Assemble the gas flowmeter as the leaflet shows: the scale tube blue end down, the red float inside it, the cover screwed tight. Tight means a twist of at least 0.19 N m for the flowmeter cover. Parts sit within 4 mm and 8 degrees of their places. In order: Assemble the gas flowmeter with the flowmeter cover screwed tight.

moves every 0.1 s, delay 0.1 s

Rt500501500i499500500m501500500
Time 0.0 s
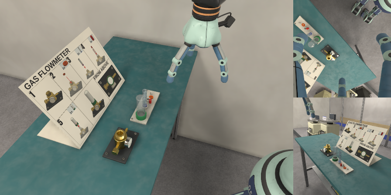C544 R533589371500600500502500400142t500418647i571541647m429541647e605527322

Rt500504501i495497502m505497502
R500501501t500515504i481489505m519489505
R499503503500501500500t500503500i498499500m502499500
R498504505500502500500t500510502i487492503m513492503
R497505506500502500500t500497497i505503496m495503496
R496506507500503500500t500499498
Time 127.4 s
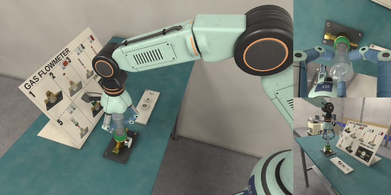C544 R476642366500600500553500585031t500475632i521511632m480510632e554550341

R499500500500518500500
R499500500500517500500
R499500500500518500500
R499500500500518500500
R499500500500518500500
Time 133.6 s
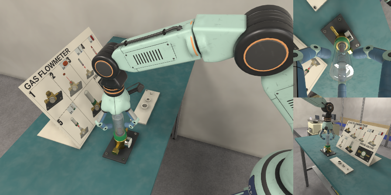C544 R476642366500600500518500402047t500468632i527515632m473515632e554550341

R500500500500455500500
R500500500500460500500
R500500500500468500500
R500500500500478500500
R500500500500488500500
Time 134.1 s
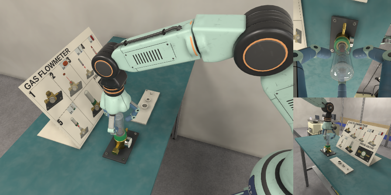C544 R476642366500600500579500439047t500468632i527515632m473515632e554550341

hold
hold
Rt500504500i496498500m504498500
hold
Ri496498500m504498500
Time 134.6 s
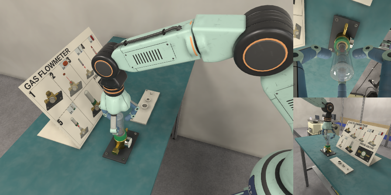C544 R476642366500600500583500444043t500470632i526514632m475515632e554550341

Rt500505500i496498500m504498500
Rt500505500i496498500m504498500
Ri496498500m504497500
Rt500498500i500500501m500499500
Rt500500499i497499498m503498498
Rt500503498i495497497m506497497
Rt500505498i493496496m508496496
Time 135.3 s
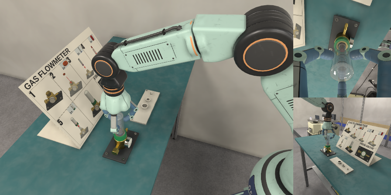C544 R476642366500600500583500444033t500475632i521512632m479512632e554550341

Rm507496496
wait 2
R500500500500507500500
R500500500500515500500
R500500500500518500500
R500500500500518500500
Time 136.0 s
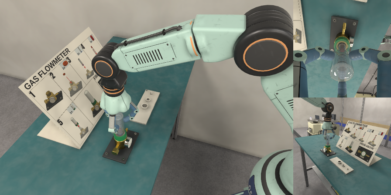C544 R476642366500600500574500433032t500476632i521511632m480512632e554550341

R500500500500517500500
R500500501500517500500
R499500501500518500500
R499500500500518500500
R500500500500517500500
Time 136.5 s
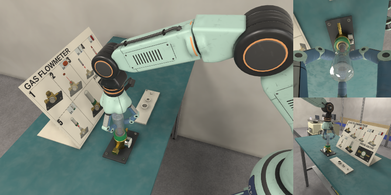C544 R476642366500600500547500412032t500476632i521511632m480512632e554550341

R500500500500517500500
R500500500500517500500
R500500500500518500500
R500500500500518500500i493498496
R500500500500517500500
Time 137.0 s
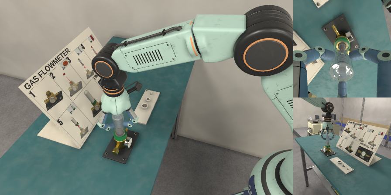C544 R476642366500600500516500401031t500476632i521511632m480512632e554550341

R500500500500517500500
R500500500500518500500
R500500500500518500500
R500500500500517500500
R500500500500517500500
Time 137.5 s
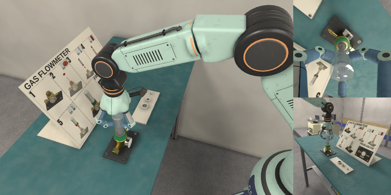C544 R476642366500600501483501402031t500476632i520511632m480512632e554550341

R499500500499518500500
R499500500499518500500
R500500500500517500500
R500500500500517500500
R500500500500517500500
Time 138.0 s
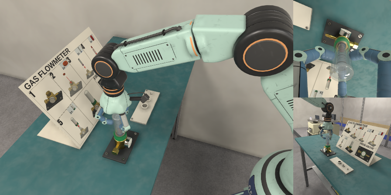C544 R476642366500600500451500413031t500476632i521511632m480512632e554550341

R500500500500518500500
R500500500500516500500
R500500500500510500500t500504498i493498498m505496497
hold
hold
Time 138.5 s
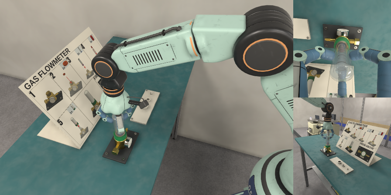C544 R476642366500600500430500428031t500476632i520512632m480512632e554550341

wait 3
R500501500
hold
hold
R499501500500508500500
R499501500500515500500
R499501500500518500500
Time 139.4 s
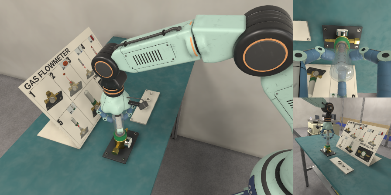C544 R476642366500600500425500434031t500476632i520512632m480511632e554550341

R499501500500518500500
R500501500500518500500
R500501500500518500500
R500501501500519500500
R500501501500518500500
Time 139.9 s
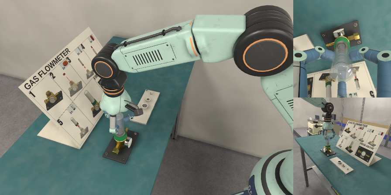C544 R476642366500600500407500463031t500476632i520512632m480511632e554550341

R499501500500518500500
R499501500500518500500
R500501500500518500500
R500501501500518500500
R500501501500518500500
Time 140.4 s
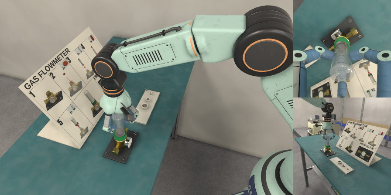C544 R476642366500600500400500497031t500476632i520512632m480511632e554550341

R500501501500518500500
R500501500500518500500
R500501500500518500500
R500501501500518500500
R500501501500518500500
